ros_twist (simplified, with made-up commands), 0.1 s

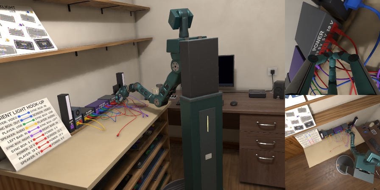R 674 276 885, 47 45 -76, -56 -50 -65, 1, tips 0 -9 153, 7 4 149, -7 4 149. Base. Camera -1232 844 1426, 89 -38 -25, -41 -91 -9

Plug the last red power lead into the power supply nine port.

twist: {linear: {x: 0.012, y: 0.007, z: -0.001}, angular: {x: 0.02, y: -0.08, z: 0.09}}
gripper: {position: 0.000}
thumb: {thumb_x: 0.000, thumb_y: 0.000, thumb_z: 0.000}
index: {index_x: 0.000, index_y: 0.000, index_z: 0.000}
middle: {middle_x: 0.000, middle_y: 0.000, middle_z: 0.000}
cmd_vel: {linear: {x: 0.000, y: 0.000}, angular: {z: 0.00}}
